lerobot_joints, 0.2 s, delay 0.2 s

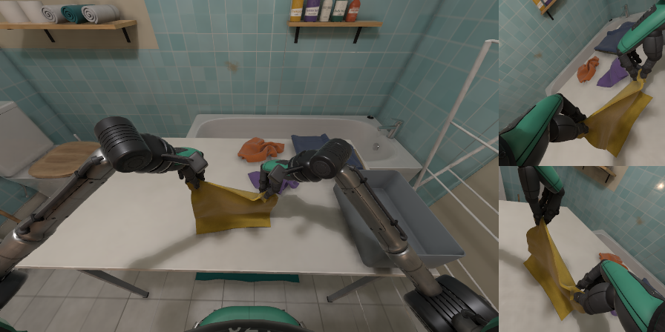R joints 22 27 -27 127 39 -88 22, 402 -48 176, -11 18 -98, 87 50 -1, 0, tips 17 40 124, 22 55 127, 1 51 125, -13 47 122, -28 49 109. L joints 32 45 -29 137 41 -95 39, 397 137 223, -3 0 -100, -96 27 3, 0, tips 15 -45 125, 22 -54 127, 5 -52 127, -13 -47 122, -28 -49 109. Torso joints 313. Base. Head 0 41. Camera 110 0 572, 71 0 -70, 0 -100 0
{"right_j1.pos": 22.1, "right_j2.pos": 26.7, "right_j3.pos": -27.4, "right_j4.pos": 127.4, "right_j5.pos": 39.0, "right_j6.pos": -87.6, "right_j7.pos": 21.7, "right_grip.pos": 0, "right_thumb_x.pos": 17.2, "right_thumb_y.pos": 40.4, "right_thumb_z.pos": 123.6, "right_index_x.pos": 21.7, "right_index_y.pos": 55.3, "right_index_z.pos": 127.1, "right_middle_x.pos": 1.4, "right_middle_y.pos": 50.9, "right_middle_z.pos": 125.1, "right_ring_x.pos": -12.8, "right_ring_y.pos": 47.1, "right_ring_z.pos": 122.0, "right_little_x.pos": -27.6, "right_little_y.pos": 48.7, "right_little_z.pos": 108.9, "left_j1.pos": 31.6, "left_j2.pos": 45.5, "left_j3.pos": -29.0, "left_j4.pos": 137.3, "left_j5.pos": 41.5, "left_j6.pos": -95.3, "left_j7.pos": 38.8, "left_grip.pos": 0, "left_thumb_x.pos": 14.7, "left_thumb_y.pos": -44.9, "left_thumb_z.pos": 124.9, "left_index_x.pos": 22.5, "left_index_y.pos": -53.5, "left_index_z.pos": 126.6, "left_middle_x.pos": 5.3, "left_middle_y.pos": -52.2, "left_middle_z.pos": 126.7, "left_ring_x.pos": -12.6, "left_ring_y.pos": -46.9, "left_ring_z.pos": 121.5, "left_little_x.pos": -27.8, "left_little_y.pos": -48.9, "left_little_z.pos": 109.1, "t1.pos": 313.4, "forward.pos": 0.0, "left.pos": 0.0, "turn_left.pos": 0.0, "pan.pos": -0.1, "tilt.pos": 41.3}

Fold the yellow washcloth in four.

{"right_j1.pos": 20.7, "right_j2.pos": 26.8, "right_j3.pos": -28.7, "right_j4.pos": 122.6, "right_j5.pos": 35.5, "right_j6.pos": -79.7, "right_j7.pos": 18.0, "right_grip.pos": 0, "right_thumb_x.pos": 21.9, "right_thumb_y.pos": 80.2, "right_thumb_z.pos": 99.3, "right_index_x.pos": 18.2, "right_index_y.pos": 24.6, "right_index_z.pos": 112.0, "right_middle_x.pos": 4.9, "right_middle_y.pos": 39.5, "right_middle_z.pos": 118.1, "right_ring_x.pos": -12.8, "right_ring_y.pos": 47.0, "right_ring_z.pos": 122.0, "right_little_x.pos": -27.5, "right_little_y.pos": 48.7, "right_little_z.pos": 108.9, "left_j1.pos": 28.7, "left_j2.pos": 45.7, "left_j3.pos": -31.1, "left_j4.pos": 133.4, "left_j5.pos": 35.4, "left_j6.pos": -86.9, "left_j7.pos": 36.7, "left_grip.pos": 0, "left_thumb_x.pos": 21.3, "left_thumb_y.pos": -90.1, "left_thumb_z.pos": 96.6, "left_index_x.pos": 18.2, "left_index_y.pos": -24.6, "left_index_z.pos": 111.2, "left_middle_x.pos": 4.9, "left_middle_y.pos": -36.8, "left_middle_z.pos": 118.3, "left_ring_x.pos": -12.6, "left_ring_y.pos": -47.3, "left_ring_z.pos": 121.5, "left_little_x.pos": -27.7, "left_little_y.pos": -49.7, "left_little_z.pos": 109.1, "t1.pos": 313.5, "forward.pos": 0.0, "left.pos": 0.1, "turn_left.pos": 0.0, "pan.pos": -0.1, "tilt.pos": 41.3}
